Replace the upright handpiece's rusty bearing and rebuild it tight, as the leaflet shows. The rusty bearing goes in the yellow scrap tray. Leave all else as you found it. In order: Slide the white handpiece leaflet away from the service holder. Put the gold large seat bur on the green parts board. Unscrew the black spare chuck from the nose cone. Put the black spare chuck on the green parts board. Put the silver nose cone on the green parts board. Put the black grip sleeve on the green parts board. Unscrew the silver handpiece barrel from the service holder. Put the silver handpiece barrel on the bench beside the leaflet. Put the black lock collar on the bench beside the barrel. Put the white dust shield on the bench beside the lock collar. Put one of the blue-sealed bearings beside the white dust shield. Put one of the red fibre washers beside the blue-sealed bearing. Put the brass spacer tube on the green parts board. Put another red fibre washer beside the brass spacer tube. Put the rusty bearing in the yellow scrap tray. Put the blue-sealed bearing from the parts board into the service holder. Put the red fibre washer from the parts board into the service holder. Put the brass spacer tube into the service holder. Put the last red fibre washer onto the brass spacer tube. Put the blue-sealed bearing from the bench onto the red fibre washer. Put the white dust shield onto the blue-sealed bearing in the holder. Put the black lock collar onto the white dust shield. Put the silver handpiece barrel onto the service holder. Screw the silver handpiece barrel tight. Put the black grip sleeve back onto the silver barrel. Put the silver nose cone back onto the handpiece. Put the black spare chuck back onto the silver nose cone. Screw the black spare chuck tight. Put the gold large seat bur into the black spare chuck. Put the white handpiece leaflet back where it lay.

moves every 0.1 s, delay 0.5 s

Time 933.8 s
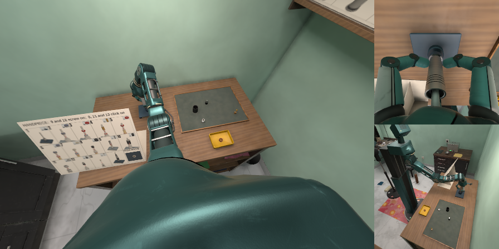C559 R436645378501600500600499491032t500475636i520512636m479512636e472601314

R501499499500506500500i496497500
R501500499500524500500t500504497i495497496m506496496
R501500498500540500500t500509495i491495493m512493494
R500500497500550500500t500512493i488493490m515491490
R500500498500555500500t500512492i487492490m516491489
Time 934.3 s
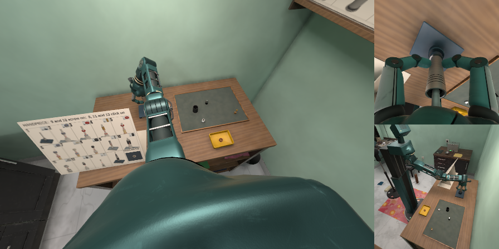C559 R436645378500600500596500529025t500479637i517510637m481511637e471590319

R500500498500557500500t500513491i486492488m517490487
R500499498501557500500t500512493i487492490m516490489
R499499499501540500500t500505497i494497496m507496496
Rt500499500i500500501m500500501
Ri501501500m499500500
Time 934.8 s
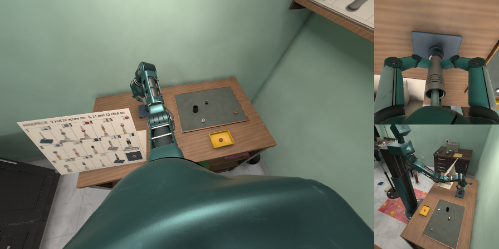C559 R436645378500600499593500462022t500479636i515509635m483510636e472606311

R500500499500497500500t500498500i501501500m499501500
R500500499500480499500t500498500i502501499m498501499
R501500499500460499500t500497500i502501499m498501499
R501500499500447500500i502501499
R501500500500444501500t500499500
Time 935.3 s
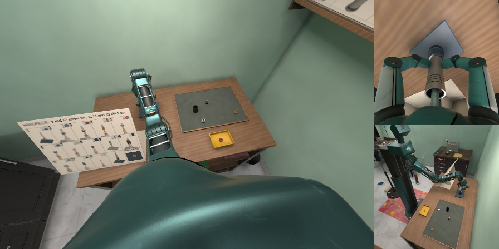C559 R436645378500600500558500419025t500478636i516509637m481511637e469611306

R500500499500446501500i503501500
R500499499500451501500i502501501
R500499499500460500500t500506500i497498501m503498500
R501499499500477500500i497498501
R501499498i496498500m504498500
